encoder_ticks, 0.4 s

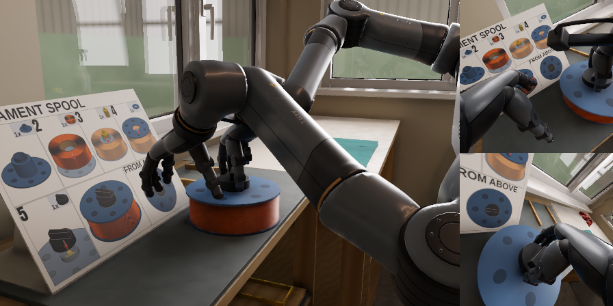R joints 108 22 -101 96 84 -91 144, 546 60 96, 0 0 -100, 64 -77 0, 60, tips 16 5 123, 27 82 125, 6 82 124, -14 43 56. L joints 16 55 -6 122 62 -76 34, 556 241 132, -5 -30 -95, -99 17 0, 96, tips 17 13 122, 29 -106 123, 6 -107 125, -18 -107 121. Torso joints 573. Camera 212 872 361, 38 -90 -23, -92 -39 -1
3272,2296,902,3135,3002,1009,3684,60,16,5,123,27,82,125,6,82,124,-14,43,56,2232,2676,1983,3440,2758,1181,2432,96,17,13,122,29,-106,123,6,-107,125,-18,-107,121,573

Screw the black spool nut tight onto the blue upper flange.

3267,2242,915,3042,3085,944,3779,46,18,25,123,26,72,124,6,73,122,-13,43,56,2233,2676,1984,3440,2759,1180,2432,96,17,12,122,29,-106,123,6,-106,124,-18,-106,121,573
